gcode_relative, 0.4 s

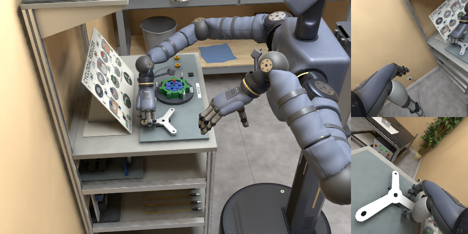R 566 -76 36, 0 0 -100, -3 100 0, 32, tips 15 23 124, 23 70 126, 6 70 125, -10 40 66, -22 39 60. L 340 301 335, 0 0 -100, -100 0 0, 96, tips 15 12 123, 21 -106 124, 4 -106 125, -13 -107 122, -28 -104 102. Base. Camera 481 1111 1053, -1 -76 -65, -100 3 -2

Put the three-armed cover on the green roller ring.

T1 G91 G1 X0.0 Y0.0 Z0.0 A0.0 B0.0 C0.0 S20.8
T1 M100 (thumb) -0.1 5.3 -0.1
T1 M100 (index) 0.1 -7.1 0.0
T1 M100 (middle) 0.0 -4.9 -0.1
